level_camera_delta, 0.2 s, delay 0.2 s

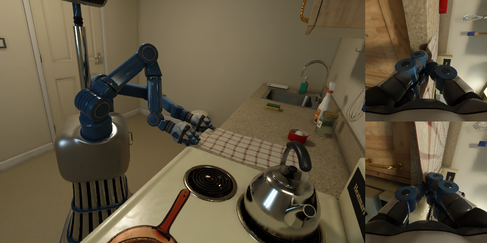R 91 464 839, 89 30 -34, 28 -95 -11, 0, tips 0 -5 115, 17 8 119, -17 8 120. L 190 473 1015, 87 21 -44, 19 -98 -9, 0, tips 0 5 116, 18 -6 119, -17 -8 120. Camera 471, 3 40 92, 100 -8 0

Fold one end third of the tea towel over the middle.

R463498525498508497500t500507496i498494497m502492497 L462492526503508504500t500492495i497504498m502507497
